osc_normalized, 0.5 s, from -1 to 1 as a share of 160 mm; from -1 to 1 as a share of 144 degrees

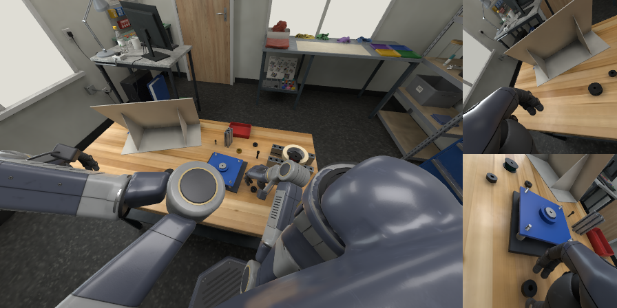R 337 -286 839, -1 -1 -100, 98 22 -1, 37, tips 14 19 124, 24 72 125, 6 72 125, -10 42 57, -22 41 52. L 471 179 1078, 0 0 -100, -99 15 0, 70, tips 15 -5 125, 24 -89 125, 6 -91 125, -10 -40 66, -21 -39 59. Base. Head -30 50. Camera 100 -39 1439, 56 -32 -76, -50 -87 0

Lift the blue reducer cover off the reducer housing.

[0.125, -0.210, 0.509, 0.000, -0.001, 0.040, -0.11, 0.000, 0.010, 0.000, 0.000, 0.000, 0.000, 0.000, 0.007, 0.003, 0.001, -0.005, 0.029, -0.001, -0.001, 0.009, 0.016, -0.669, -0.292, 0.001, 0.000, -0.048, -0.51, 0.000, -0.007, 0.004, 0.000, 0.000, 0.000, 0.000, 0.013, 0.000, 0.000, 0.000, 0.000, 0.000, 0.000, 0.000, 0.000, 0.000, 0.000, 0.000, 0.000]
